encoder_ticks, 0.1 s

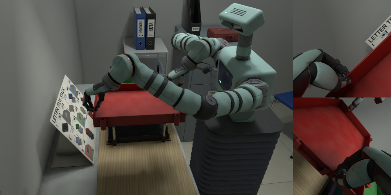R joints 120 4 -59 76 115 -131 136, 385 206 373, 0 0 -100, 100 7 0, 0, tips 13 33 104, 18 43 105, 4 43 106. L joints 91 55 -43 55 90 -92 46, 688 340 388, 11 0 -99, -99 -6 -11, 0, tips 14 -34 104, 19 -44 105, 5 -45 104. Torso joints 266. Base. Camera 564 1072 888, -7 -85 -53, -100 6 3
3414,2091,1380,2913,3359,560,3601,0,13,33,104,18,43,105,4,43,106,3080,2677,1559,2672,3075,997,2574,0,14,-34,104,19,-44,105,5,-45,104,266,0,0,2048

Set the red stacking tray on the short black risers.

3418,2191,1349,3030,3417,576,3631,0,16,55,94,17,32,99,4,34,101,3099,2651,1541,2706,3070,970,2647,0,16,-52,96,16,-28,97,4,-40,101,268,0,0,2048
